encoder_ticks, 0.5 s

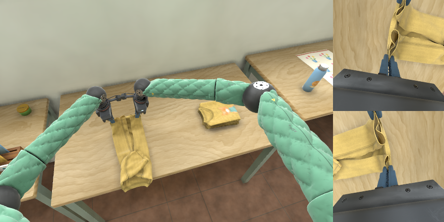R joints 81 16 -97 72 -90 64 -35, 908 85 892, 5 25 -97, 100 0 5, 3. L joints 65 38 -72 81 74 -82 -50, 908 219 892, 5 -14 -99, -100 0 -5, 4. Torso joints 754. Base. Camera 219 112 1725, 62 -18 -77, -27 -96 0
2966,2233,940,2873,1020,2776,1649,3,2792,2477,1229,2973,2895,1120,1482,4,754,0,0,2048

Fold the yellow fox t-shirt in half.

2997,2275,925,2994,950,2751,1746,0,2793,2531,1228,3090,2864,1143,1545,4,755,0,0,2048
